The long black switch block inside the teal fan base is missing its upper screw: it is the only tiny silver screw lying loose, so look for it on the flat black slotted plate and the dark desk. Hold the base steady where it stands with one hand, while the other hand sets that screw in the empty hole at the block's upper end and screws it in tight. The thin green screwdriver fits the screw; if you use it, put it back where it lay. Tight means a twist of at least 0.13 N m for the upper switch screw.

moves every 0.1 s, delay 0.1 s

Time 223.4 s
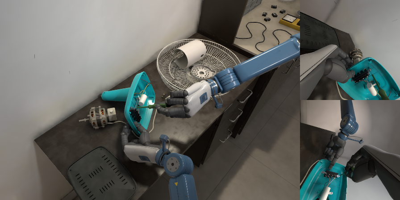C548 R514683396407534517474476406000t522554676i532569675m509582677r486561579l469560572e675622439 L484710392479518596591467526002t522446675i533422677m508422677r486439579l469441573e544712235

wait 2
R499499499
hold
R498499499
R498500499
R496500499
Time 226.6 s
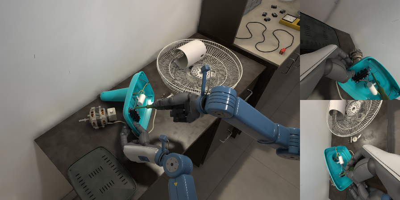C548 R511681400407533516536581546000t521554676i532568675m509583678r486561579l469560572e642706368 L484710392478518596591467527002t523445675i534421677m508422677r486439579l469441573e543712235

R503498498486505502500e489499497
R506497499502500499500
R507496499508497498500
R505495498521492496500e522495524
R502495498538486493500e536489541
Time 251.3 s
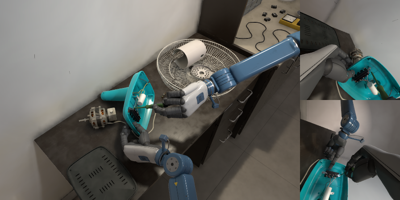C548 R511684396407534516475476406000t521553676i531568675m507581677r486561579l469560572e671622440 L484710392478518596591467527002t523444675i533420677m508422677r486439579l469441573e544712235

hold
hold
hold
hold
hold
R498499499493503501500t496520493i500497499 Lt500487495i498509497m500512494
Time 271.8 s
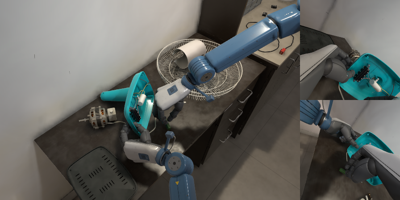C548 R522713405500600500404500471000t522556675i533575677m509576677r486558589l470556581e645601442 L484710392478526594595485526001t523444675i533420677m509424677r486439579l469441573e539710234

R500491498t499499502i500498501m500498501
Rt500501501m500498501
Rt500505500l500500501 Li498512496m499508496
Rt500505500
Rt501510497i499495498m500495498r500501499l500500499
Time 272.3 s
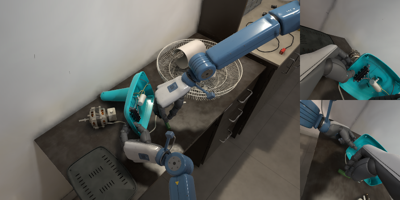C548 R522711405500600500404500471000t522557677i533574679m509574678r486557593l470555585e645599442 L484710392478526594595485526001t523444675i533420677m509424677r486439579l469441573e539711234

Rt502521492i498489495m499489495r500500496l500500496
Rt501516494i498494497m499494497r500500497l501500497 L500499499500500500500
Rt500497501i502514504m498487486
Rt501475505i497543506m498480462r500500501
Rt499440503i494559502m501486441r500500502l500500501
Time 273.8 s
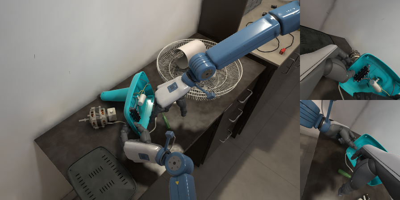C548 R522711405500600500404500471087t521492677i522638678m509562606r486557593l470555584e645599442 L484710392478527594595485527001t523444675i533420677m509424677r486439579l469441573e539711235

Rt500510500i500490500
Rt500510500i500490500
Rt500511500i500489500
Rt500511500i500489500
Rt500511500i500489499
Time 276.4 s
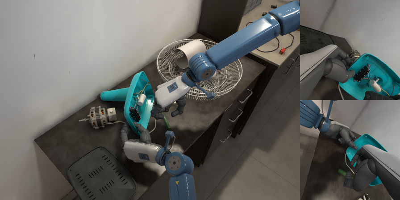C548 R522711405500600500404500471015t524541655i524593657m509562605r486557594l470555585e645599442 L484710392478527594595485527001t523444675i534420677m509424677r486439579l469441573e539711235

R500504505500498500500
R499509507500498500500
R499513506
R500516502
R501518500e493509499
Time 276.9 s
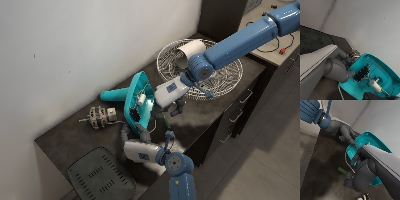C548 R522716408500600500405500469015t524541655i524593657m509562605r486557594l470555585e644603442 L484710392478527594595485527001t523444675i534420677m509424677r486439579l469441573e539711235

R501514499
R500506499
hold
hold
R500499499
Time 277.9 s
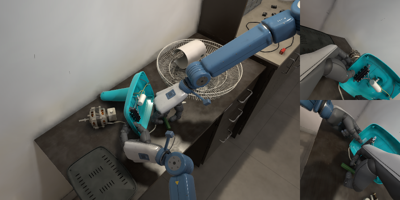C548 R522726408500600500405500469015t524541655i524593657m509562605r486557594l470555585e641607441 L484710392478527594595485527001t523444675i534420677m509424677r486439579l469441573e539711235

R500503498
hold
hold
R501501499
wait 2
R501500499t500505500i500498501
R501499499t500507500i500496501
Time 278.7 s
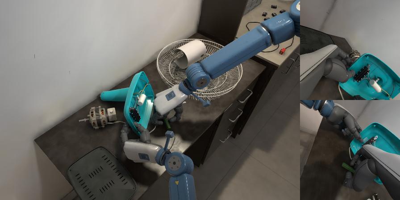C548 R522727408500600500405500469014t524541655i524592656m509562605r486557594l470555585e641608441 L484710392478527594595485527001t523444675i534420677m509424677r486439579l469441573e539711235

hold
Rt500503500i500495500
Ri500495500
Rt500501500i500495500
Rt500502500i500495500
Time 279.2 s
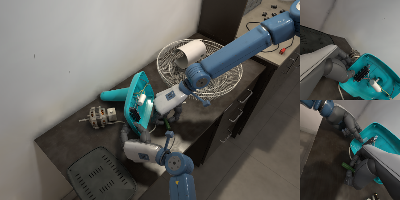C548 R522727408500600500405500469005t524548655i525587656m509562605r486557594l470555585e641608441 L484710392478527594595485527001t523444675i534420677m509424677r486439579l469441573e539711235

Rt500503500i500495500
R501499498t500501499i500498499l501500499
R501497498t501507496i501493496m500500496r500501497l501501497
R500495498t502512493i502489493m500499495r500500496l501501496
R499491499t502513494i503488494r500500496
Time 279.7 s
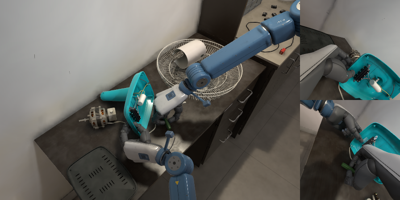C548 R522727408500600500405500469001t524550654i526582655m509562603r486557592l470556583e641607441 L484710392478527594595485527001t523444675i534420677m509424677r486439579l469441573e539711235

R500488499t501513495i502488495m500500495r500500496l501501496
R500486498m500500495r500500496e498492500
R501484498t502513495i502487494r500500496l501501497
R501483498t502514494i503486493m500500496r499501496l500501497
R501489499m500500496r499501496l500500497
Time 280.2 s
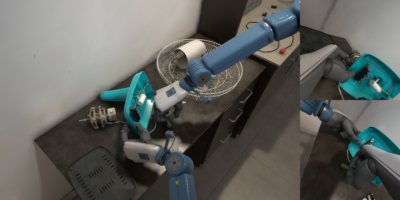C548 R522720408500600500405500469000t524551654i526581656m509561596r486557586l471557578e643603441 L484710392478527594595485527001t523444675i534420677m509424677r486439579l469441573e539711235

Rm500500496r499501496l500501497
R500499498m500501496r500501496l500501497
hold
Rm500502498r500502498l500501498
hold
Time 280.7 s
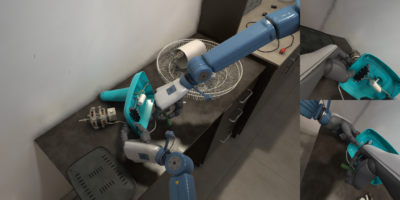C548 R522718408500600500405500469000t525552654i527581657m509563590r486559580l469559573e643603441 L484710392478527594595485527001t523444675i534420677m509424677r486439579l469441573e539711235

R500500499
R500509499r499502499
R500518499
R501518499
R501512498
R500506498
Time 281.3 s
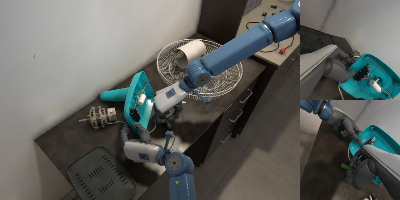C548 R522725408500600500405500469000t525552654i527581657m509563589r485561579l469559572e642606441 L484710392478527594595485527001t523444675i534420677m509424677r486439579l469441573e539711235

R500503498
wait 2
Lt498483494
Rt501507497i501492496
Rt500501500i500499500
Rt500499500i500501500
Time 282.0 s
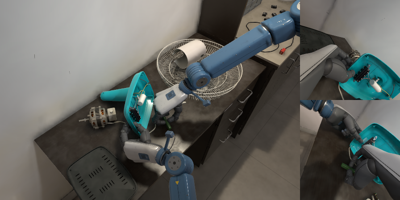C548 R522726408500600500405500469000t524551654i527581657m509563589r485561579l469559572e641608441 L484710392478527594595485527001t523444675i534420677m509424677r486439579l469441573e539711235

Rt500499500
Rt500499500i500502500
Rt500499500
Rt500495500i499506500m500500501r500500501l500500501
Rt500490502i498510500m500499507r500499502l500499502
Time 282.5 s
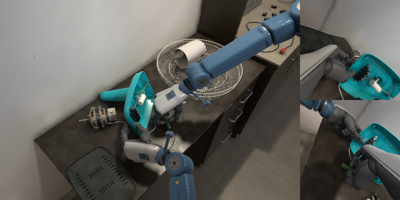C548 R522727408500600500405500469003t524549654i527584657m509563589r485561579l469559572e641608441 L484710392478527594595485527001t523444675i534420677m509424677r486439579l469441573e539711235

Rt500491501i498508500m500499508r500497509l501497507
Rt500496500i499503500m500500509r500498506l501498505
Rt500501499m499500508r501496506l501498507
Rm499499507r500498505l501499506
hold
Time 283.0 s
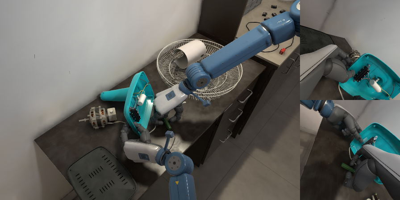C548 R522727408500600500405500469014t524542655i525592657m509562603r486556589l469556581e641608441 L484710392478527594595485527001t523444675i534420677m509424677r486439579l469441573e539711235

Rm500500503r500500503
Rr500501502
Rr500501502
Rr500501502l500500501
R502499494e497497500
R505499485 Li497514494m499506497
R506499482
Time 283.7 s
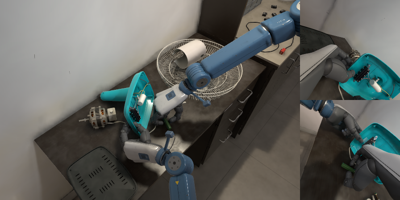C548 R522727407500600500405500469013t524543655i525592657m509562605r486557594l469556585e641607441 L484710392478527594595485527001t523444675i534420677m509424677r486439579l469441573e539711235

R504500489l501500500
hold
hold
hold
Rt500501500i500498500
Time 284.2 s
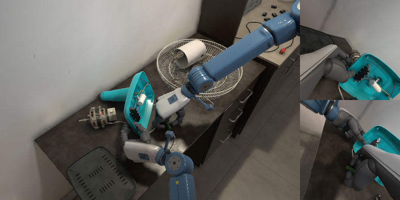C548 R524727403500600500405500469013t524543655i525592656m509562605r486557594l470556585e642608441 L484710392478527594595485527001t523444675i534420677m509424677r486439579l469441573e539711235

Rt500504500i500495500
hold
Rt500504500i500495500
Ri500495500
Rt500502500
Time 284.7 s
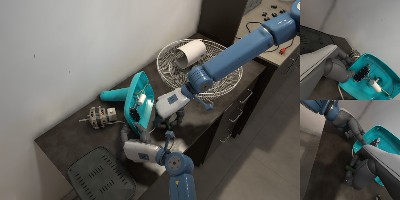C548 R524727403500600500405500469006t524547655i525587656m509562605r486557594l470556585e642608441 L484710392478527594595485527001t523444675i534420677m509424677r486439579l469441573e539711235

Rt500503500i501495500
Rt500503500i501495500
Rt500502499i500497499l500500499
Rt501509495i501491495m500500496r500501496l500500497
Rt502516491i503485491r500500496l501500496
Rt501512494i502489494m500500495r500500496
Rt501513495i502487494m500500495r500500496l501501496
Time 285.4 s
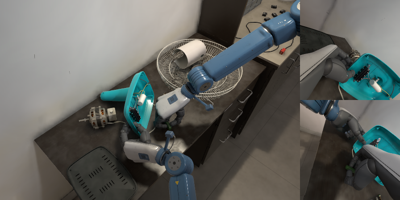C548 R524727403500600500405500469000t525550653i526582656m509562602r486557590l470556582e642608441 L484710392478527594595485527001t523444675i534420677m509424677r486439579l469441573e539711235

Rt501509497i501490496r500500496
Rt501506498i501493497m500500496r500501496l500500497
Rt501503499i501496498l500501498
Rt501502500i501497499m500501500r499501500l500501500
Rm500500502r499500502l500500502
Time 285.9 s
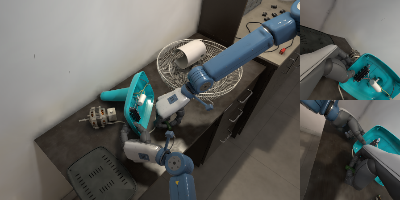C548 R524727403500600500405500469001t524550654i526582656m509562596r486558585l470557577e642607441 L484710392478527594595485527001t523444675i534420677m509424677r486439579l469441573e539711235

R500499498i500497499m500500503
R500497498r500500502
R500493498m500500502l501499501
R500489499t501504498i501496498r500500501
R500484499
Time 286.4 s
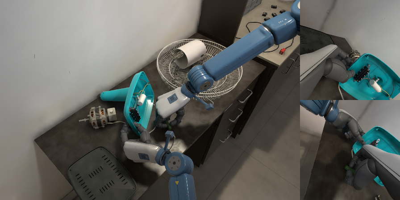C548 R524725403500600500405500469000t525550654i526582656m509562599r486558588l470556580e642606441 L484710392478527594595485527001t523444675i534420677m509424677r486439579l469441573e539711235

R501481499t500504498i501495498
R501486498t500505498
Rm500500499r500501499l500501499
Rt501506498i501494497
Rt501507498i501493497m500500498
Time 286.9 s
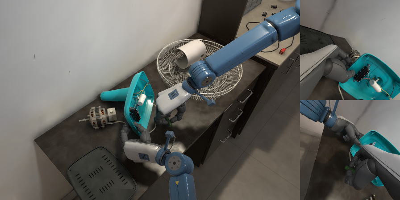C548 R524720403500600500405500469000t525550654i526581657m509562599r486558588l469557579e644604441 L484710392478527594595485527001t523444675i534420677m509424677r486439579l469441573e539711235

R500499499
Rt500508497i501492496r500500499l501500499
R500497499500499499500t501509496i502491496m500500499r500500498
R501489498499494498500t501510495i502490495m500500498l501500498
R501481496499489496500e498498500
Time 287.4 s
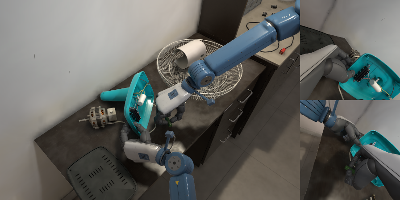C548 R524718403501600499406501466000t525550655i526581657m509562597r486558586l470557578e643602441 L484710392478527594595485527001t523444675i534420677m509424677r486439579l469441573e539711235

R502475495498485495500 Le499497501
R502475494497484494500t501512495i502489494m500501499r499501499
R500473494496484494500
R501475492496484493500t501513494i502487493m500501499r500501498l500501499
R499474492496483493500
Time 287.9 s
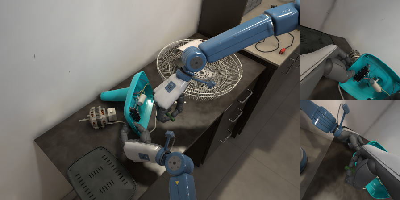C548 R525706401511599497420507441000t525551655i526581657m509563595r486559585l470557577e641603441 L484710392478527594595485527001t523444675i534420677m509424677r486439579l469441573e540710235

R498475490496483494500t501514493i502486492m500500498r500501498l500501498
R497475489497484494500
R497475489497484493500e470495494
R496475489497484493500t502515492i503485491m500500499r500501499e466494492
R496475489497484493500e466496491 Le498499501
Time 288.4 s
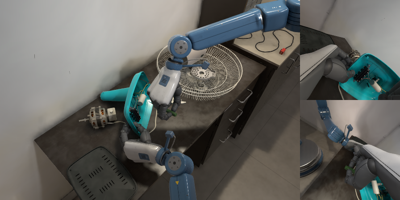C548 R525694397522598496440510421000t525551655i526581657m509563593r486560583l469558575e632602439 L484710392478527594595485527001t523444675i534420677m509424677r486439579l469441573e540711235

R496476489497484493500t502516492i503484491m500500498r500501498l501500499e465496490
R495479489497484493500e465498489
R484482496497484494500t502517491i504483490l500500499e452499483
R473492501497484493500 Le498500501
R476496502498489495500t502519491i503482489m500501499r499501499l500501499
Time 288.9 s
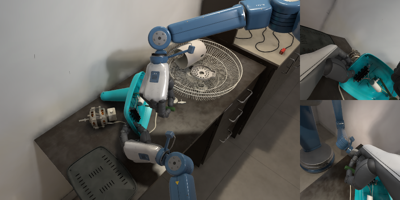C548 R518683394534594499470509405000t526551655i531580657m509563591r486560581l469558574e609600431 L484709392478527594595485527001t523444675i534420677m509424677r486439579l469441573e540710235

hold
hold
R503498499501500500500t502519490i497482489m500500499r500500499l500500499
hold
hold
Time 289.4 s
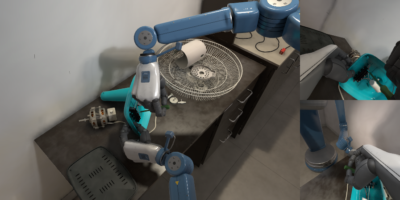C548 R516683394536593500474510404000t524551655i527581657m509564590r486561580l468559573e604601429 L484710392478527594595485527001t523444675i534420677m509424677r486439579l469441573e539711235

R499500500
hold
R501499499
hold
R501498500499500500500
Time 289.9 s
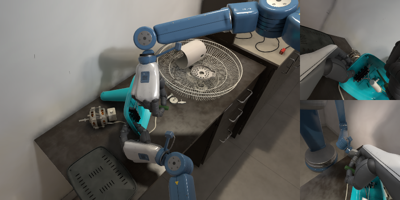C548 R515683394536593500474510404000t525551655i526580657m509564589r486561580l468559572e604601429 L484710392478527594595485527001t523444675i534420677m509424677r486439579l469441573e539711235

R499499501495500499500
R498500502492500497500
R497501502491500496500
R497500502490501496500
R498500501491501496500
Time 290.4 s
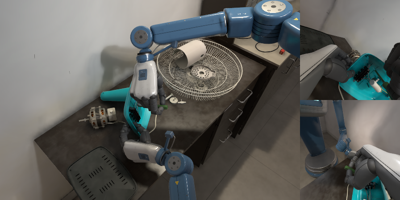C548 R514683395540591489474500403000t525551655i526580657m509564589r486561580l468559572e601605427 L484710392478527594595485527001t523444675i534420677m509424677r486439579l469441573e539711235

R498501502493500497500e483512489
R495502502496500498500
R494502501
R497501500
hold
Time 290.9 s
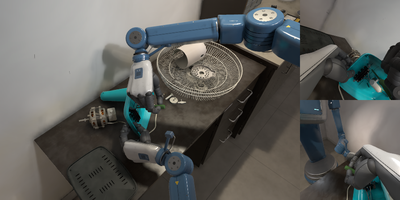C548 R512684395543588480473492404000t525551655i526580657m509564589r486561580l468559572e595611423 L484710392478527594595485527001t523444675i534420677m509424677r486439579l469441573e540710235

hold
hold
hold
R500498498506498499500
R500498496511496497500
R499497495513495497500
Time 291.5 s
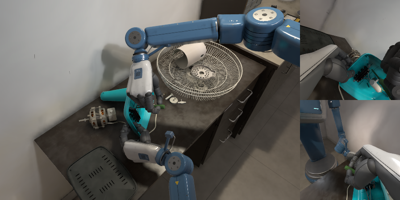C548 R512684396544588484474495404000t525551655i526580657m509564589r486561580l468559572e595610423 L484710392478527594595485527001t523444675i534420677m509424677r486439579l469441573e540710235

R500498496513495497500e483485491
R500498497512495497500e483486490
R500498497510496497500
R501498498506498499500
hold
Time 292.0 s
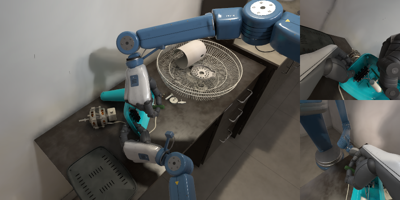C548 R512684395550586507482518403000t525551655i526580657m509564589r486561580l468559572e589602419 L484710392478527594595485527001t523444675i534420677m509424677r486439579l469441573e540711235

hold
hold
hold
Rt504519489r500501499
R500500499
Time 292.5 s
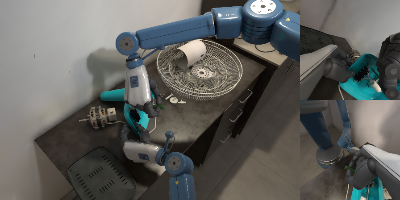C548 R512684395549586509483520403000t525551655i526580657m509564589r486561580l468559572e589601419 L484710392478527594595485527001t523444675i534420677m509424677r486439579l469441573e539711235

R500501500
hold
hold
hold
R501499500
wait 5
R502498500
hold
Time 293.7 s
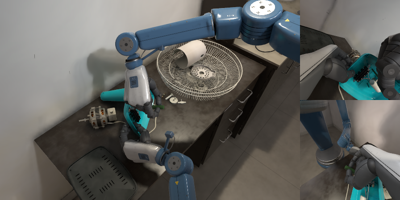C548 R511685396549586509483520403000t525551655i526580657m509564589r486561579l468559572e589601419 L484710392478527594595485527001t523444675i534420677m509424677r486439579l469441573e539711235

hold
Lt497483494i497515494m500505498
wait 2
R501500497
R500500496
hold
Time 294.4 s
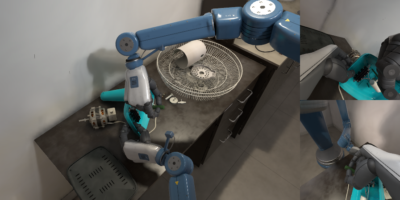C548 R511685395549586509483520403000t525551655i526580657m509564589r486561579l468559572e589601419 L484710392478527594595485527001t523444675i534420677m509424677r486439579l469441573e539711235

R501499498
hold
hold
hold
R501499500
R500499501
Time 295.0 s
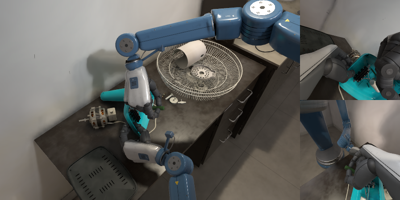C548 R511685395549587509483520403000t525551655i526580657m509564589r486561579l468559572e589602419 L484710392478527594595485527001t523444675i534420677m509424677r486439579l469441573e540711235

hold
R500500500
hold
hold
hold
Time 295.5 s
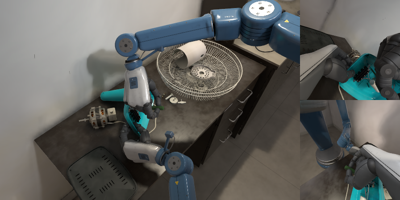C548 R511685395549587509483519403000t525551655i526580657m509564589r486561579l468559572e588602419 L484710392478527594595485527001t523444675i534420677m509424677r486439579l469441573e540711235

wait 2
R500498499
hold
R500499500
R499499500
R498500500
R498500500
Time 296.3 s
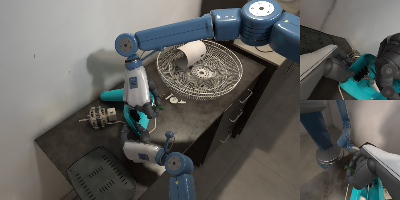C548 R511685395549587509483519403000t526551655i526580656m509564589r486561579l468559572e588602418 L484710392478527594595485527001t523444675i534420677m509424677r486439579l469441573e539711235

hold
R499499500
hold
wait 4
R501499499
R502498499
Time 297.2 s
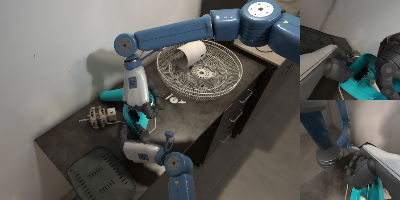C548 R510685396549587509483519403000t526551655i526580656m509564589r486561579l468559572e587602418 L483710392478527594595485527001t523444675i534420677m509423678r486439579l469441573e539711235

R503498499
R503498499
hold
R501498498
hold
